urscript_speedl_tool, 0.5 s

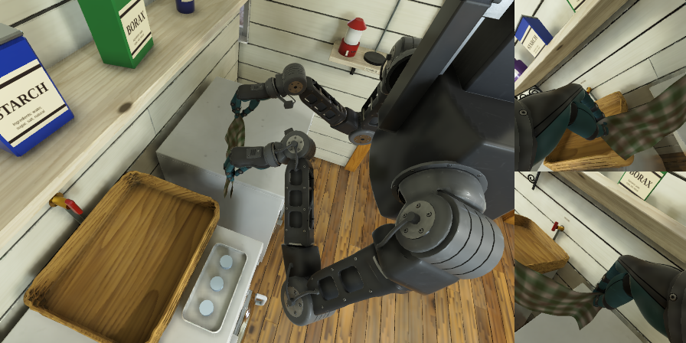R -7 610 687, -35 94 2, -94 -35 2, 0, tips 13 36 126, 21 51 126, 4 51 126, -13 47 121. L -13 625 454, -34 94 2, 94 34 -3, 0, tips 15 -35 125, 22 -50 126, 4 -49 127, -12 -47 122. Base. Camera 860, 8 80 59, 100 -9 0

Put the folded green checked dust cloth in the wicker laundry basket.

speedl(in_tool([0.001, -0.001, 0.000, 0.00, 0.00, 0.00]), a=5) # right
rq_move(255) # right
set_thumb([0.000, 0.000, 0.000]) # right
set_index([0.000, 0.000, 0.000]) # right
set_middle([0.000, 0.000, 0.000]) # right
set_ring([0.000, 0.000, 0.000]) # right
speedl(in_tool([0.000, 0.000, 0.000, 0.00, 0.00, 0.00]), a=5) # left
rq_move(255) # left
set_thumb([0.000, 0.000, 0.000]) # left
set_index([0.000, 0.000, 0.000]) # left
set_middle([0.000, 0.000, 0.000]) # left
set_ring([0.000, 0.000, 0.000]) # left
set_base([0.050, -0.004, 0.308])
